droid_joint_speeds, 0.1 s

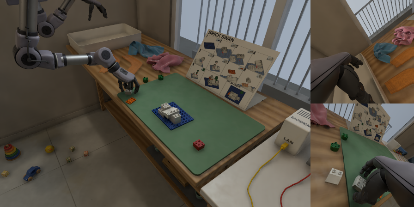R joints -27 -3 105 -32 -53 54, 300 -322 29, 0 0 -100, 75 -66 0, 54, tips 15 12 124, 24 82 125, 5 82 125, -11 40 66, -27 38 59. L joints -1 3 135 3 -97 3, 415 279 262, 0 0 -100, -100 0 0, 96, tips 15 12 123, 26 -105 124, 5 -106 125, -16 -106 122, -40 -102 103. Torso joints 545. Base. Camera -115 -1169 631, 46 66 -60, 82 -57 -1

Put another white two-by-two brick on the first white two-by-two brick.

[0.00, 0.00, 0.00, 0.00, 0.00, 0.00, 0.45, 0.000, 0.023, 0.000, 0.003, -0.022, 0.000, 0.000, -0.018, 0.000, 0.000, 0.000, 0.000, 0.000, 0.000, 0.000, 0.00, 0.00, 0.00, 0.00, 0.00, 0.00, 0.00, 0.000, 0.000, 0.000, 0.000, 0.000, 0.000, 0.000, 0.000, 0.000, 0.000, 0.000, 0.000, 0.000, 0.000, 0.000, 0.000, 0.000, 0.000, 0.00]
